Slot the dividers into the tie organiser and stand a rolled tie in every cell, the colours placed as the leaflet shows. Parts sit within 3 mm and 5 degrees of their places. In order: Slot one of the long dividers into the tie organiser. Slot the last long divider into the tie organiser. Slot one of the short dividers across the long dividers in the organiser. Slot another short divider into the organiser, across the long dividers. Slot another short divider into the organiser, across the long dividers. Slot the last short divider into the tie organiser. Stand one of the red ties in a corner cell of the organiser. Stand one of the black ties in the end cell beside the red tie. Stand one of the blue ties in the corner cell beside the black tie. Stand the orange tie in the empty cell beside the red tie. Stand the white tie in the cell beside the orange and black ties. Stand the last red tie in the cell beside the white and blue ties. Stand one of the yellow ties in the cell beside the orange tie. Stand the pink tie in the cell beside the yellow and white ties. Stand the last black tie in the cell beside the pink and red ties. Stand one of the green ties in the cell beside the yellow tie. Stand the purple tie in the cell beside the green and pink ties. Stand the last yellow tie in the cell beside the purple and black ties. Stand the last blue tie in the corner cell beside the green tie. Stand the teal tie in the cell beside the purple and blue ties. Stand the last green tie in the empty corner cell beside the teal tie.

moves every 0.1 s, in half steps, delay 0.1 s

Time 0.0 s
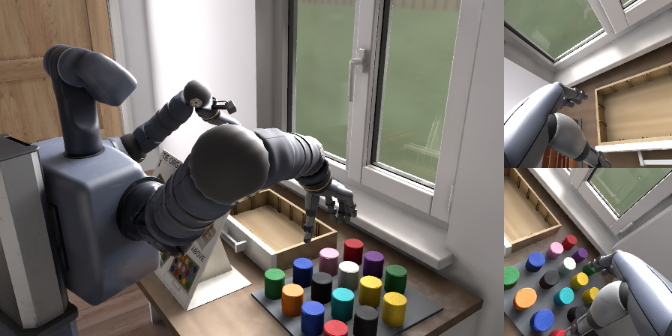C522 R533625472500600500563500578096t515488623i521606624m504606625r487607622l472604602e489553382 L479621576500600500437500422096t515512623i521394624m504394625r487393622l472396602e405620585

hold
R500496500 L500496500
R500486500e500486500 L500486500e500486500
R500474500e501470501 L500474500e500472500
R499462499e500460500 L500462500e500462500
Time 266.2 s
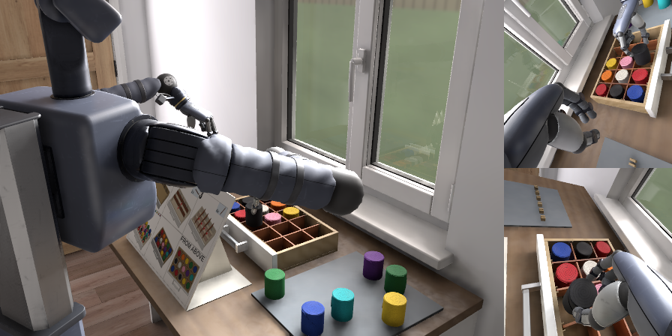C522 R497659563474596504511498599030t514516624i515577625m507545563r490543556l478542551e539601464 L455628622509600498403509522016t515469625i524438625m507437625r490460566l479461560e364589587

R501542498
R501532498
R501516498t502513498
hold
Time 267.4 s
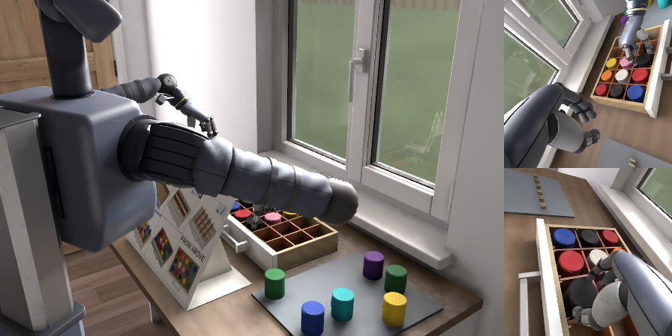C522 R497671563474596505511498599029t515516624i515577625m507545563r490543556l478542551e537607464 L455628622509600498403509522016t515469625i524438625m507437625r490460566l479461560e364589587

R500508500
hold
Rt499512498
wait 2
Rt500506499i501494499
Rt501500500i500500501
Rt500499500i500501500
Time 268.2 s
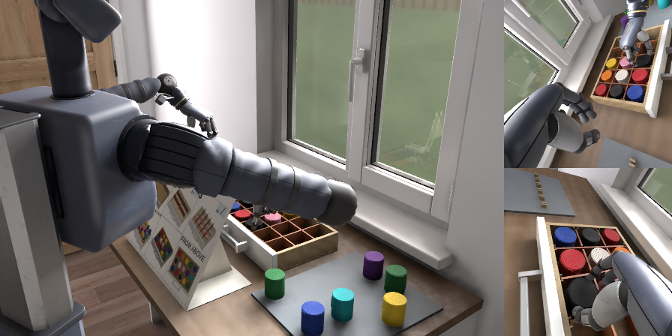C522 R497672563474596505511498599030t515516624i515577625m507545563r490543556l478542551e536607464 L455628622509600498403509522016t515469625i524438625m507437625r490460566l479461560e364589587

Rt500497500i500502500
Rt500496500i500503499
Ri500503500
Ri500502500
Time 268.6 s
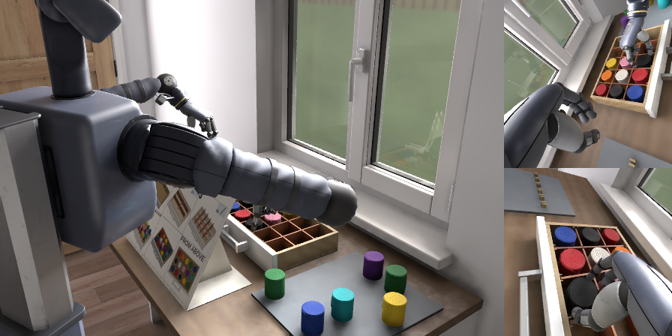C522 R497672563474596505511498599033t516515624i515580625m507545563r490543556l478542551e536607464 L455628622509600498403509522016t515469625i524438625m507437625r490460566l479461560e364589587

Rt499496500
hold
Rt499495500
hold
Rt499494500
hold
R499494497t498494500
R499484497
R500470500t498494500e509480500
R500456500t500497500m500500501r500500501l500500501
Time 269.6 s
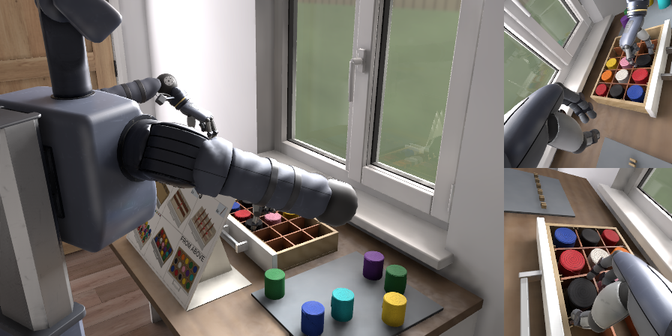C522 R497671563474596505511498599038t515510624i515582625m507545563r490543556l478542551e536607464 L455629622509600498403509522016t515469625i524438625m507437625r490460566l479461560e364589587

R515448490t500502500m500499505r500499502
R540446470t500504500m500498507r500498506l501498505
R566458452m500499507r500499504l500499503
R577480444500498500500m500500506l501497504
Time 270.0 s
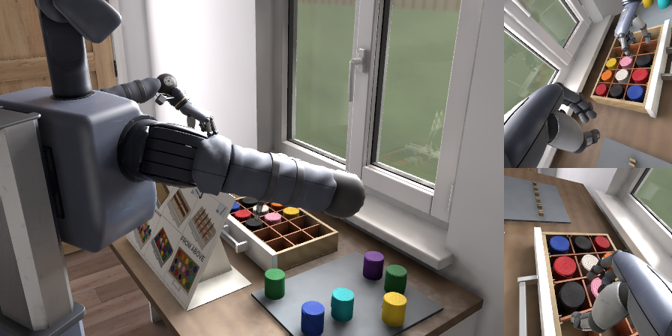C522 R501660560474597505511498599038t515510624i515582625m507543568r490541559l478541553e540600459 L455629623509600498403509522016t515469625i524438625m507437625r490460566l479461560e364589587

R583496441r500500502l501498503
R586500440
R584498439r500500502
R583498438r500500502l500501501
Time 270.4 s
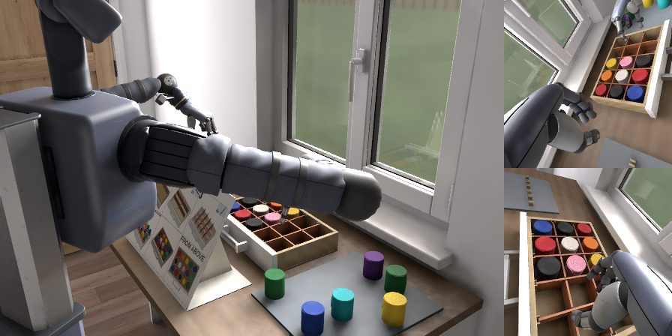C522 R519657548474597505510498599036t514511624i515582625m507543573r490541563l479538558e542594444 L455628622509600498403509522016t515469625i524438625m507437625r490460566l479461560e364589587

R582498440r500500502
R582500443r500500502l500501501
R581502442l500500501
R580502439e494480465
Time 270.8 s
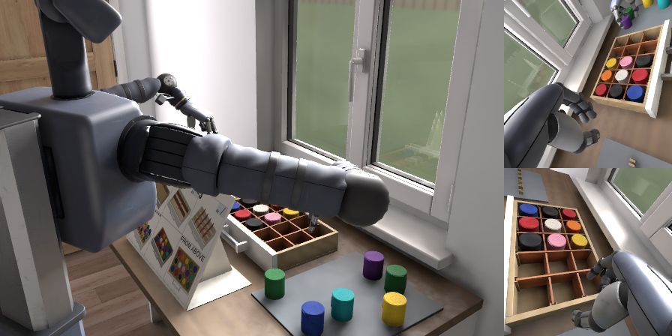C522 R538657534474597505510498599036t514511624i515582625m507543574r490541565l479539559e542589432 L455628622509600498403509522016t515469625i524438625m507437625r490460566l479461560e364589587

R578502438
R578502438m499500501
R578504438
R580502439
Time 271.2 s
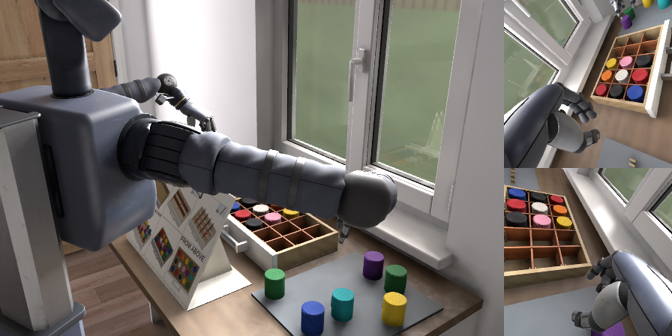C522 R555657521474596505510498599036t514511624i515582625m506543574r490541566l479539559e540586424 L455628622509600498403509522016t515469625i524438625m507437625r490460566l479461560e364589587

R581500442
R581498442
R578502443
R575508443
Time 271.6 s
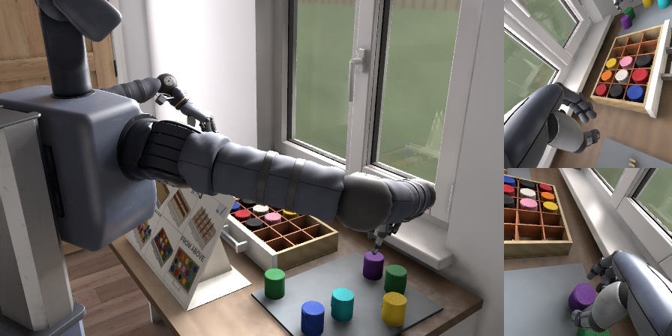C522 R573657507474596505510498599036t514511624i515582625m506543574r490541566l479539559e540586422 L455628622509600498403509522016t515469625i524438625m507437625r490460566l479461560e364589587

R557522459
R527540481
R505536496
R500518500
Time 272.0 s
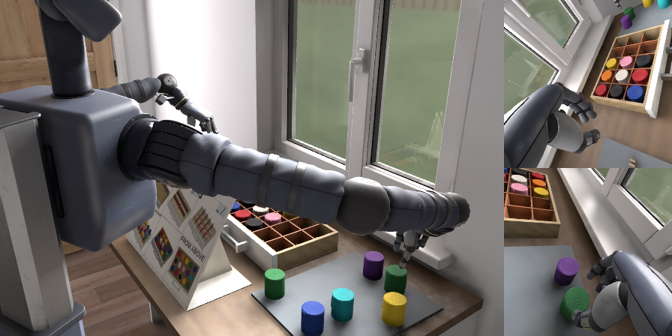C522 R585662499474596505510498599036t514511624i515582625m506543574r490541566l479539559e540590426 L455628622509600498403509522016t515469625i524438625m507437625r490460566l479461560e364589587

hold
hold
hold
R499508502t500497500i500503500e503496504
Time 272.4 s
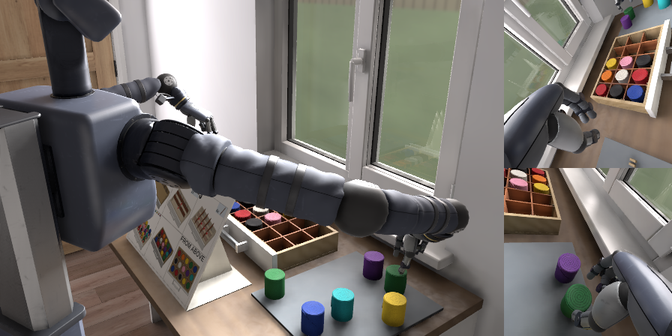C522 R585665499474597505510498599036t514511624i515582625m506543574r490541566l479539559e540591427 L455628622509600498403509522016t515469625i524438625m507437625r490460566l479461560e364589587

R498516503
R501520503
R499524502
R500524500
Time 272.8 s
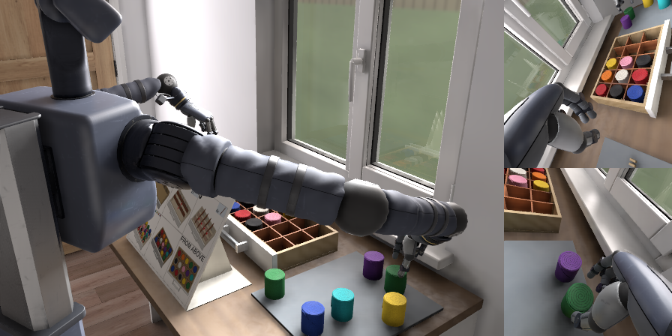C522 R585668499474597504510498599040t514509624i515585625m506543574r490541566l479539559e540592429 L455628622509600498403509522016t515469625i524438625m507437625r490460566l479461560e364589587

R500518500
R500508500
hold
hold
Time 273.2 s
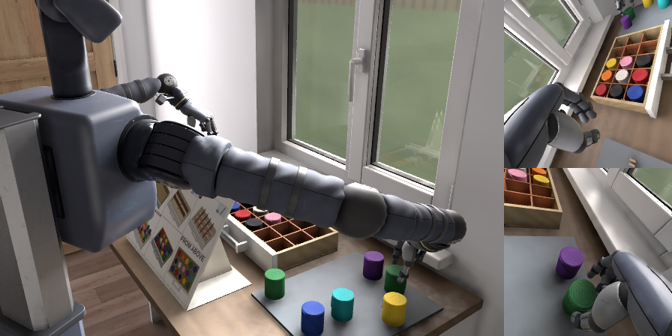C522 R585672499474597505510498599040t514509624i515585625m506543574r490541566l479539559e540594430 L455628622509600498403509522016t515469625i524438625m507437625r490460566l479461560e364589587

Rt500505500i500495500
Rt500506500
Ri500495500
Rt500504500i500495500
Ri500495500
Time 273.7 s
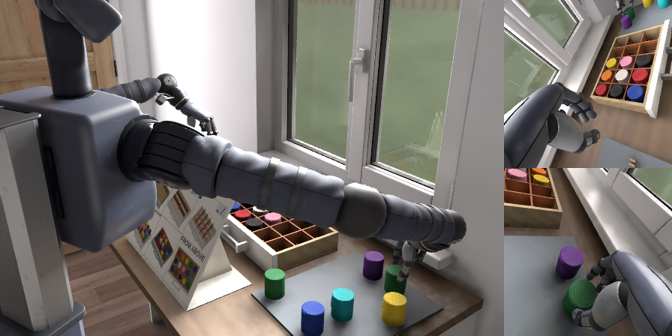C522 R585672499474597504510498599033t514514624i515580625m506543574r490541566l479539559e540594430 L455628622509600498403509522016t515469625i524438625m507437625r490460566l479461560e364589587

Rt501503500i500495500
Ri501497500
Rt501507499i501493499m501500498r500500498l500501498
Rt501511499i501489499m501500497r500500497l501500497
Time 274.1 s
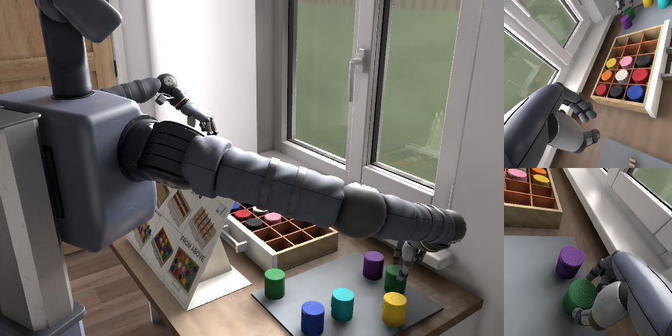C522 R585672499474597504510498599031t515515624i515577625m506543574r490541566l479539559e540594430 L455628622509600498403509522016t515469625i524438625m507437625r490460566l479461560e364589587

Rm500500497l501500497
Rt500512498i501488498m500500497r500500497l501500497
Rm500500497r500500497
Rm500500497l500500498
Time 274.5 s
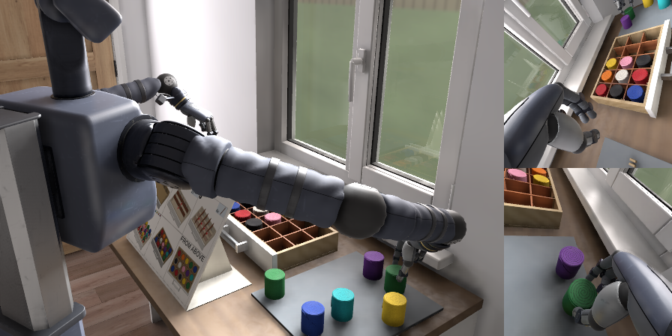C522 R585672499474597505510498599029t515516624i515576625m506543571r490541562l479539556e540594430 L455628622509600498403509522016t515469625i524438625m507437625r490460566l479461560e364589587

Rt501513499m500500497r500500497l500500498
hold
R498496499m500500497r500501497l500501498
R500480500
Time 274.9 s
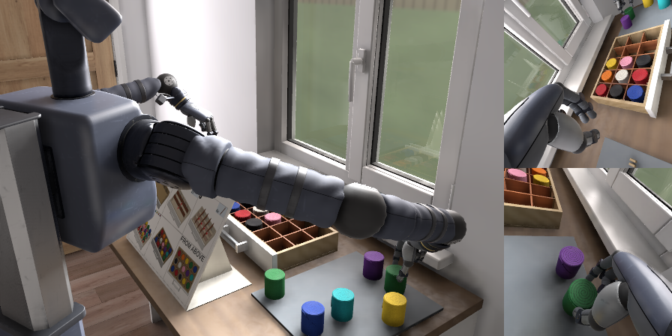C522 R585672499474597504510498599029t514516624i515576625m506543567r490541559l479539553e540594430 L455628622509600498403509522016t515469625i524438625m507437625r490460566l479461560e364589587

R500458500t501512498m500500497
R500432500m500501498r500501499l500501499
R497416505
R483424527
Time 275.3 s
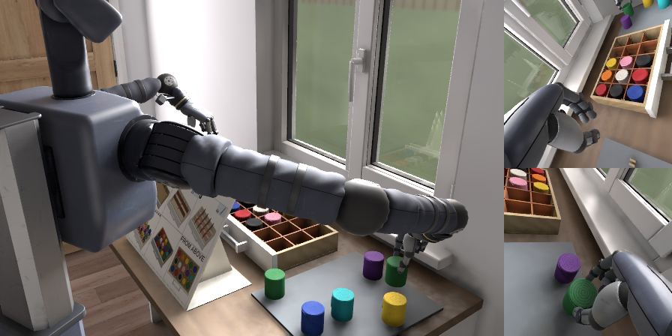C522 R585663499474597504510498599029t514516624i515576625m506544564r490542557l479541552e540590427 L455628622509600498403509522016t515469625i524438625m507437625r490460566l479461560e364589587

R464446548m500501499r499501499l500501499
R450472564
R445490570
R443498573
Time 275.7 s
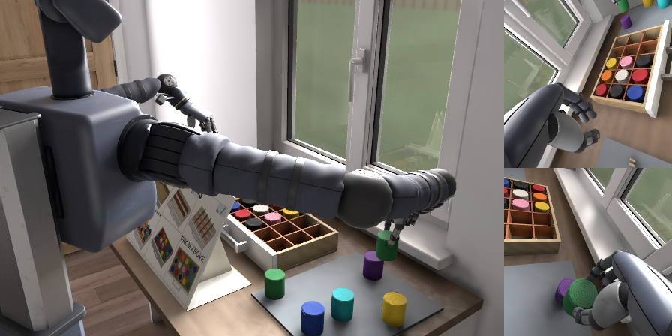C522 R578651508475597504510498599030t514516624i515576625m506545563r490543556l478542551e541586425 L455628622509600498403509522016t515469625i524438625m507437625r490460566l479461560e364589587

R446498573e507502529
R446500573e508502534
R446502573
R444504572
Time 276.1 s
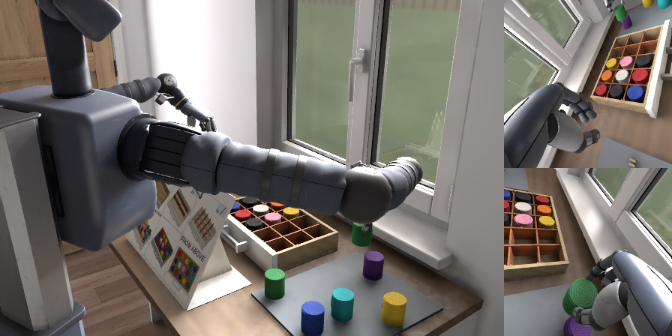C522 R566650525474597504510498599030t514516624i515576625m506545563r490543556l478542551e542587431 L455628622509600498403509522016t515469625i524438625m507437625r490460566l479461560e364589587

R447500571
R447500571500502500500
R443498573
R443498573
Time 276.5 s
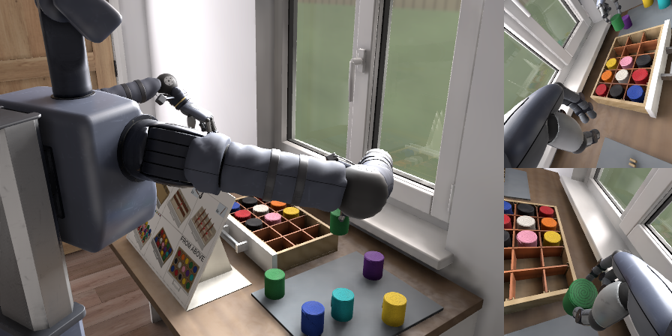C522 R554651541474596504511499599030t514516624i515576625m506545563r490543556l478542551e543590440 L455628622509600498403509522016t515469625i524438625m507437625r490460566l479461560e364589587

R445498574e501502560
R445498574
R449500570
R460508555
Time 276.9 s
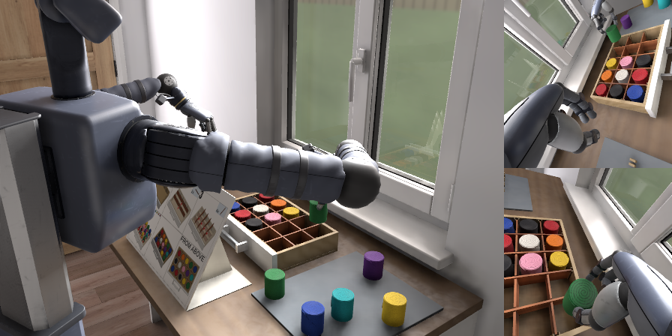C522 R542651557474596504511498599030t514516624i515576625m506545563r490543556l478542551e543591453 L455628622509600498403509522016t515469625i524438625m507437625r490460566l479461560e364589587

R472516537
R485532519
R494546506
R500550500
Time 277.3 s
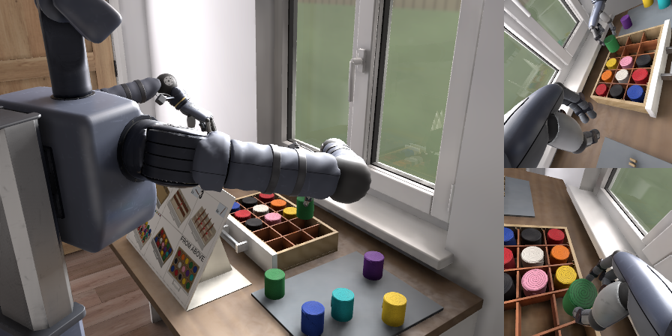C522 R535655566474596504511499599030t514516624i515576625m506545563r490543556l478542551e541594462 L455628622509600498403509522016t515469625i524438625m507437625r490460566l479461560e364589587

R501548498
R503540499
R500530500
R498516499
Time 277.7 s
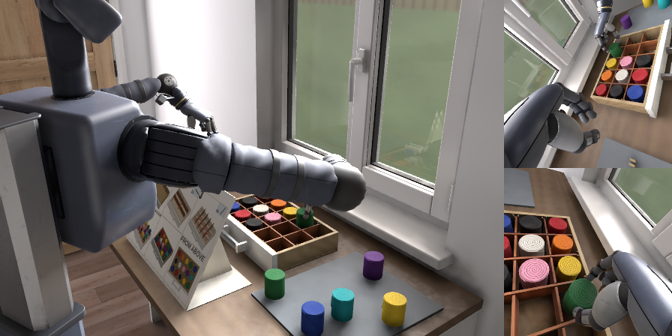C522 R535665566474596504511498599030t514516624i515576625m506545563r490543556l478542551e540599463 L455628622509600498403509522016t515469625i524438625m507437625r490460566l479461560e364589587

hold
hold
R500506500e501496503
R497512501
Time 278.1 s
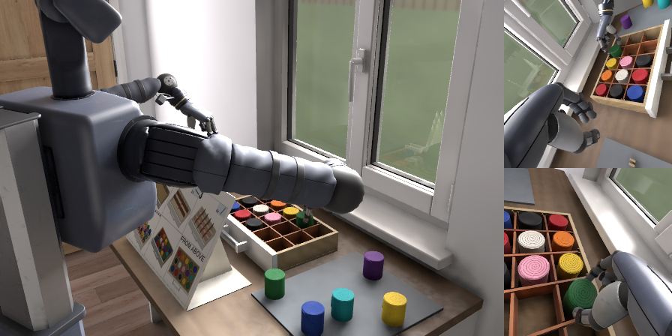C522 R535667566474597504511498599030t514516624i515576625m506545563r490543556l478542551e539600464 L455628622509600498403509522016t515469625i524438625m507437625r490460566l479461560e364589587

R497514501
R498516499
R500512500
R500508500
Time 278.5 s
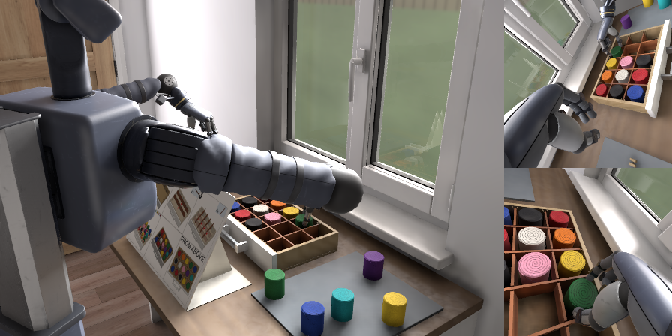C522 R535671566474597504511498599030t514516624i515576625m506545563r490543556l478542551e539601465 L455628622509600498403509522016t515469625i524438625m507437625r490460566l479461560e364589587

hold
hold
Rt501509499i501491499
Rt500503500i500497500
Rt500499500i500501500
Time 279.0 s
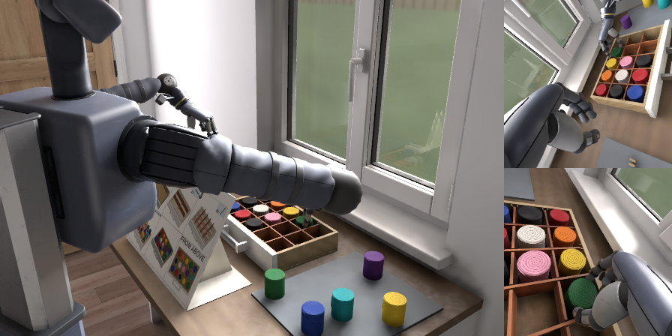C522 R535672566474597505511498599030t514516624i515576625m506545563r490543556l478542551e538601465 L455628622509600498403509522016t515469625i524438625m507437625r490460566l479461560e364589587

Rt500498500i500502500
Rt500497500i500503500
Rt500496500i500503500
Rt500496500
Rt499495500i500503500
Rt499495500
Rt499494500i500504500
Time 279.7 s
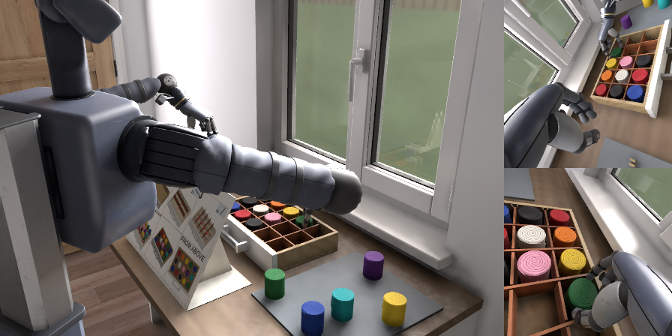C522 R535671567474597505511498599034t515513624i515579625m506545563r490543556l478542551e538601465 L455628622509600498403509522016t515469625i524438625m507437625r490460566l479461560e364589587

Rt499494500
Rt499493500i500505500
hold
R500502500t498493500i500505500
Rt498492500
Ri500506500
hold
Rt497492499i500507499
Rt497491499
Ri500508500
hold
R501500498t496491500
R501492498
R503480499i500507500
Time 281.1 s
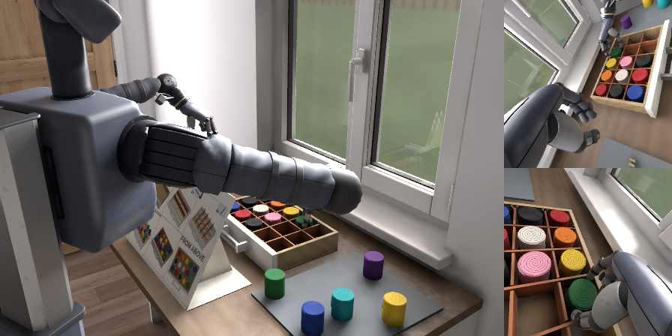C522 R535671566474597505511498599038t515510624i515581625m506545563r490543556l478542551e539601465 L455628622509600498403509522016t515469625i524438625m507437625r490460566l479461560e364589587

R502460501t500501500
R502448497t502506500i500499500m500499503r500499502l500499502
R522446473t503507500i500496500m500498507r501497504l500499503
R545452445500502500500i500495500m500498507r500498506l501498506
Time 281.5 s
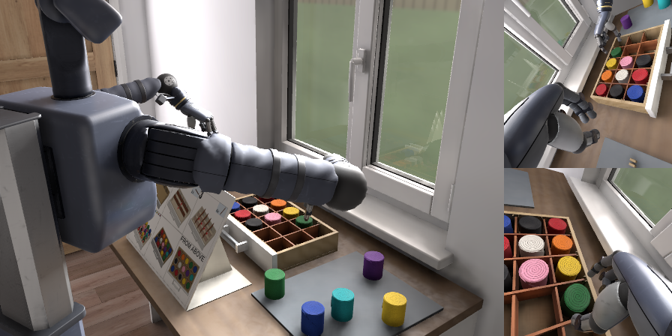C522 R536662565474597505511498599042t514508624i515586625m506544564r490542557l478541552e540598463 L455628622509600498403509522016t515469625i524438625m507437625r490460566l479461560e364589587

R558470429500504500500m500500507r500499504l500499503e514474434
R562492422500504500500m500500505e508480436
R563498421500506500500r500500502l500500502
R561498420499506502500
